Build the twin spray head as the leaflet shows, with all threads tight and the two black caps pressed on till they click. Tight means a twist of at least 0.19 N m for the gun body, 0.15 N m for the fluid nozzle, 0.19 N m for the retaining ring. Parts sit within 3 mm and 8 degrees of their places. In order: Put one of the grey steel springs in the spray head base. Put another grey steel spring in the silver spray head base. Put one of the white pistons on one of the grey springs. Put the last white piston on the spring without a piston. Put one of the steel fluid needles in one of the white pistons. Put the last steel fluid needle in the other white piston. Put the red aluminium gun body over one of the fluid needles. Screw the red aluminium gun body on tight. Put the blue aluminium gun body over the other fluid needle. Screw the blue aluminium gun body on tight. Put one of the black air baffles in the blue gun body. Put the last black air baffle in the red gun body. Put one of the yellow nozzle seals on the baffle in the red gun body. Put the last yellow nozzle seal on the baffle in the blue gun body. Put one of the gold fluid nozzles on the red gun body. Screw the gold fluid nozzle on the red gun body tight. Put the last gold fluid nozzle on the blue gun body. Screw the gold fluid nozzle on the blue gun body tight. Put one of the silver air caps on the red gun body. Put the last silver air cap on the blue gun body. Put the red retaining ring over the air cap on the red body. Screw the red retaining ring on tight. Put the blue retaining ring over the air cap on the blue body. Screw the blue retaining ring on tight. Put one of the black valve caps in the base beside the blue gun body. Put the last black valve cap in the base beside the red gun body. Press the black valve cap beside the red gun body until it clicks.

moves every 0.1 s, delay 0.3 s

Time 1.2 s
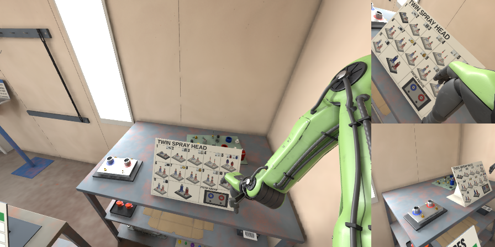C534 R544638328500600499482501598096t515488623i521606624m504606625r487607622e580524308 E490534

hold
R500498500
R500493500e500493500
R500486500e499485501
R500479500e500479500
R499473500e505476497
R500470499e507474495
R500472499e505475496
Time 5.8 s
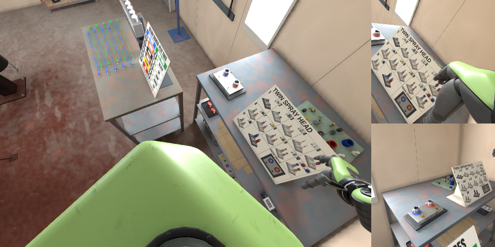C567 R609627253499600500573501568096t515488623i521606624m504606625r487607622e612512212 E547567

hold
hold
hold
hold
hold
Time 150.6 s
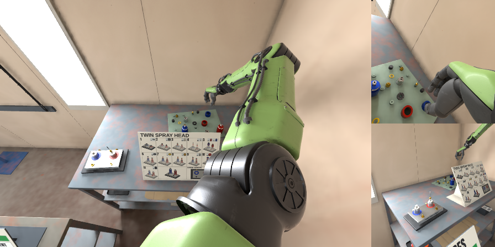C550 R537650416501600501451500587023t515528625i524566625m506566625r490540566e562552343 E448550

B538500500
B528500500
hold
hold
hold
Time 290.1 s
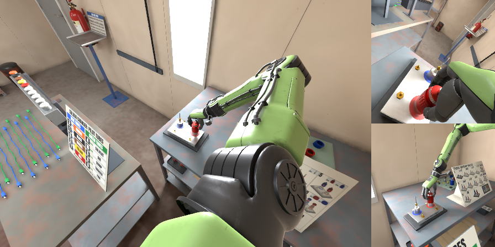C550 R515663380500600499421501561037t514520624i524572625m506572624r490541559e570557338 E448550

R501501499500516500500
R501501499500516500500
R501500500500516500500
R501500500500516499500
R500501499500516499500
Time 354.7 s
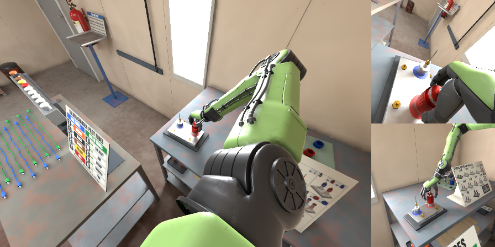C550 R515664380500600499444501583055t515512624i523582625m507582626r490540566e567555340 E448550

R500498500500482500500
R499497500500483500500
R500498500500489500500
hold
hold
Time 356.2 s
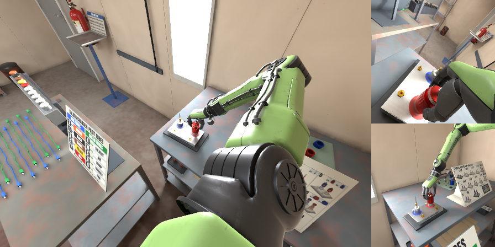C550 R516663380500600499415500552040t515518625i523573626m507573626r490540566e570558338 E448550

Rt501520496i499491498m499490497
Rt501518496m500490497r500500497
Rt502519496i499490499m500489497r500500497
R499500500500503500500
R499501500500509500500i499490498r500500497
R500502500500514500500
R500503500500516500500t502519496i499492498r500501497
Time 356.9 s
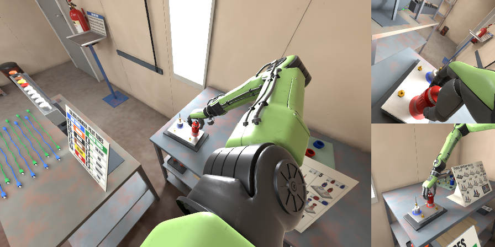C550 R516663380500600499415500552037t515520624i523572625m506572626r490540562e570558338 E448550

R500503500500516500500
R501503500500515500500
R501502500499516500500r500501499
R501501499499516500500
R501501499500515500500
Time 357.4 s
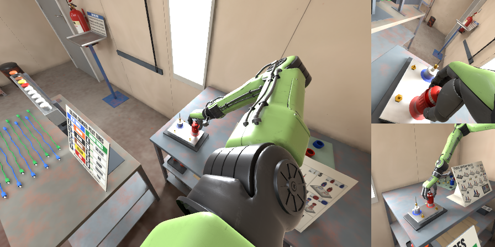C550 R515663380500600499428500569037t514519624i524571625m506572625r490541557e570558338 E448550

R501500499500515500500r499501499
R501500499500516499500
R501501499500516499500
R500502499500512500500
R500501499500506500500
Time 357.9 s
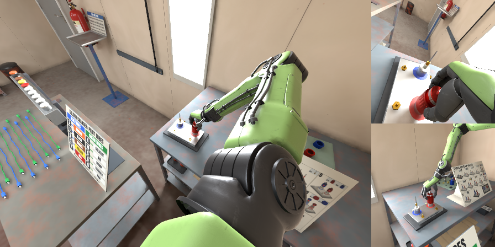C550 R515663380499600499449500586037t514519624i524571625m506572626r490542556e567555340 E448550

R500501499t502510498i499496499m500495498
Rt501500500i500501500m500499500
R500501499499500500500t501498500i500501500m500501500
Rt501497500i500503500m500502500
Rt500497500i500504500m500503500
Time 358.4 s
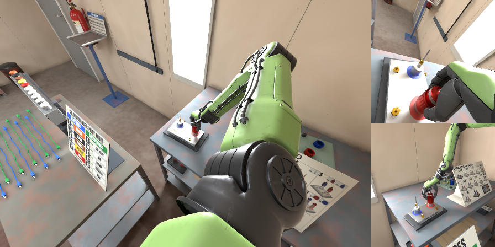C550 R515663380499600500465500594037t514520624i524572625m506572626r489543556e560552344 E448550

Rt500493500i500508500m500509500r500499502
Rt500495500r500499505
Rm500505499r501499505
Rt501499500r501499506
Rr500499505
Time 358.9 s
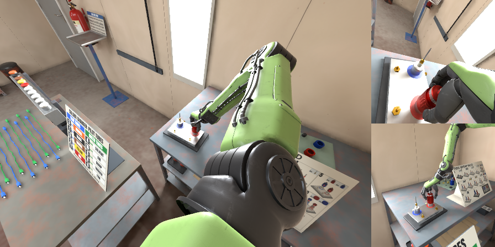C550 R516663380499600499465501594048t514515624i524577625m506577626r489543556e560552344 E448550

R501499500500496500500r500499504
R501499500500489500500
R501499500500484500500
R500500500500482500500r500500501
R500501500500481500500
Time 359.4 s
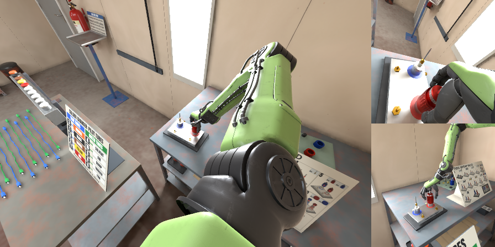C550 R516663380499600499463501593055t515511624i524581625m506582625r490541565e561552343 E448550

R499502500500481500500
R499501500500482500500
R500500500500482500500
R501498500500482500500
R500497500500482501500
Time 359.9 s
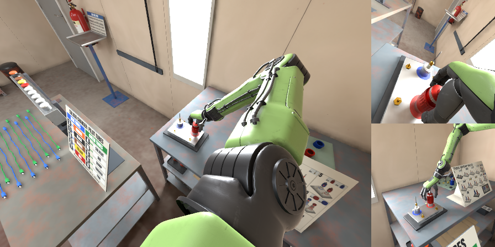C550 R516664380500600499436501577056t515511624i524582625m506582625r490540566e570557338 E448550

R500497500500486501500
R500498500500493500500
hold
hold
hold
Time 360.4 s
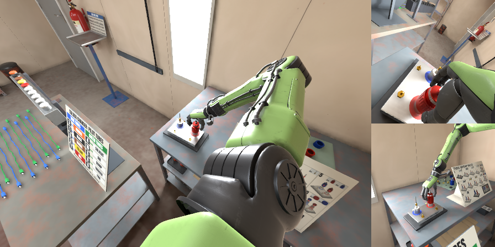C550 R516663380500600499415500553056t515511624i524582625m506582625r490540566e571558338 E448550

Rt500505500i500495500m500495500
hold
Rt500505500i500495500
Rt500504500i500495500m500496500
Rt500504500m500496500
Rt500504500i500496500m500496500
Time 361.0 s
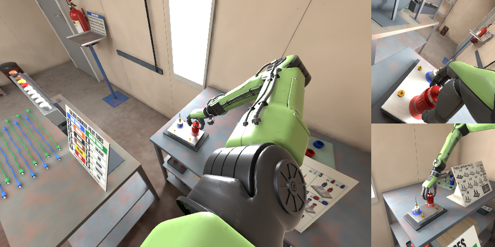C550 R516663380500600499415501552049t515515624i524578625m506579625r490540566e570557338 E448550

Rt500504500i500501500m500496500
Rt500499500i500501500m500496500
Rt500503500i500498500m500499500
Rt501511498i499494499m500496499r500500497
R500501499500503500500t501518496i499491498m500493497
R500502499500509500500t501516497i499493499m500494498r500500497
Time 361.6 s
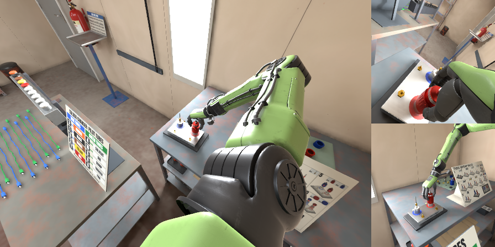C550 R516663380500600499415501552040t515518624i524574625m506573625r490540566e570557338 E448550

R500503500500514500500t501516497i499492499m500492498r500500497
R500503500500516500500t502518496i499491498r500500497
R500503500500515500500t503518496m500491498r500500497
R500502500500515500500r500501497
R501502500500516500500t504519496i499492499
R501501500500516500500m499493498r500501497
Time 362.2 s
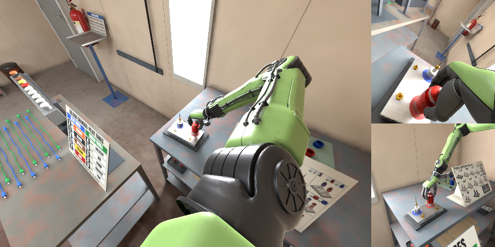C550 R515663380500600499423500563037t514521624i524572625m506573625r490540562e570558338 E448550

R501500500499516500500
R500500500499516500500
R500500499500516499500r500501499
R500501499500516499500
R500501499500512500500
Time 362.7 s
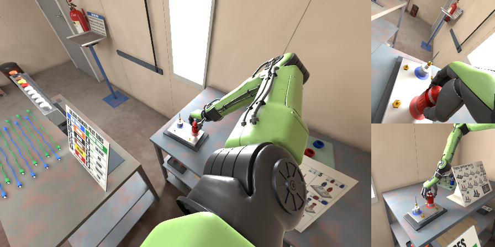C550 R515663380499600499445500584036t514520624i524572625m506572625r490542557e568556340 E448550

R500501500500506500500
Rt502509498i499496499m500496499
Rt501500500i501500500m500499500
Rt500499500i500501500m500501500
Rt500498500i500503500m500503500
